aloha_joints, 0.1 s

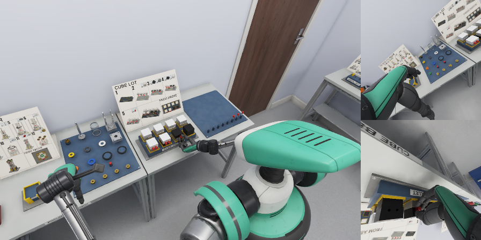R joints 60 34 -82 113 5 -56 -78, 544 20 72, 99 12 1, -6 50 -86, 6, tips 14 35 125, 24 57 126, 6 57 126, -10 43 56, -22 42 51. L joints 68 115 -41 96 112 -73 -11, 369 565 332, -1 0 -100, -100 1 1, 96, tips 15 12 123, 21 -106 124, 4 -106 125, -13 -107 122, -28 -104 102. Torso joints 229. Base. Camera -69 468 1017, 57 -39 -72, -52 -85 6
[1.189, 2.008, -0.718, 1.679, 1.958, -1.279, -0.195, 1.00, 0.015, 0.012, 0.123, 0.021, -0.106, 0.124, 0.004, -0.106, 0.125, -0.013, -0.107, 0.122, -0.028, -0.104, 0.102, 1.055, 0.585, -1.423, 1.975, 0.081, -0.980, -1.353, 0.07, 0.014, 0.035, 0.125, 0.024, 0.057, 0.126, 0.006, 0.057, 0.126, -0.010, 0.043, 0.056, -0.022, 0.042, 0.051, 0.229, 0.000, 0.000, 0.000]

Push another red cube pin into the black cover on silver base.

[1.189, 2.007, -0.717, 1.678, 1.957, -1.279, -0.195, 1.00, 0.015, 0.012, 0.123, 0.021, -0.106, 0.124, 0.004, -0.106, 0.125, -0.013, -0.107, 0.122, -0.028, -0.104, 0.102, 1.056, 0.585, -1.423, 1.972, 0.082, -0.978, -1.354, 0.20, 0.015, 0.027, 0.125, 0.024, 0.066, 0.126, 0.006, 0.065, 0.126, -0.010, 0.043, 0.058, -0.022, 0.041, 0.053, 0.229, 0.000, 0.000, 0.000]
